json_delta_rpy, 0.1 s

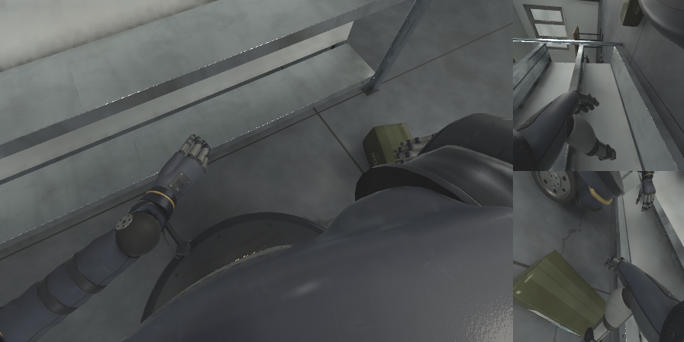R 172 -613 195, 32 -13 -94, 36 93 0, 96, tips 15 -33 110, 21 126 110, 4 126 112, -13 127 108, -29 120 90. L 420 -6 307, 79 -8 -61, -9 97 -23, 88, tips 15 4 125, 21 -98 125, 4 -98 125, -12 -99 122, -28 -98 106. Head -28 66. Camera 103 -28 855, 36 -19 -91, -47 -88 0

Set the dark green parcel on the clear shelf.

{"right": {"position": {"x": 0.1, "y": -0.1, "z": -2.3}}, "left": {"position": {"x": 0.1, "y": 0.0, "z": -2.2}, "grip": 0.92}}
